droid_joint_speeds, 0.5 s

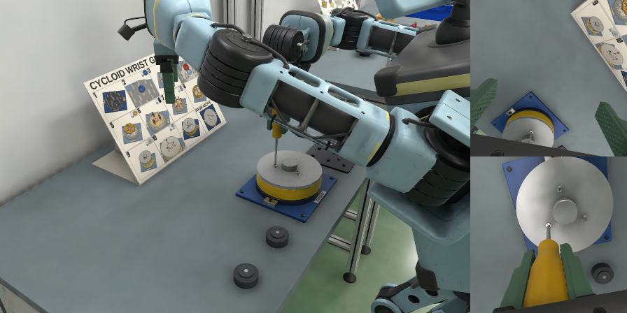R joints 116 7 -83 96 -86 97 -2, 420 40 190, 1 -1 -100, -100 -1 -1, 27. L joints 134 19 -100 54 -72 100 71, 618 188 302, 0 0 -100, 60 -80 0, 110. Torso joints 446. Base. Camera 12 855 688, 46 -70 -54, -84 -54 0

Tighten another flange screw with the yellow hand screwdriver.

[0.02, 0.00, -0.02, -0.01, 0.02, -0.02, 1.45, 1.00, 0.00, 0.00, 0.00, 0.00, 0.00, 0.00, 0.00, 0.00, 0.000, 0.000, 0.000, 0.000]
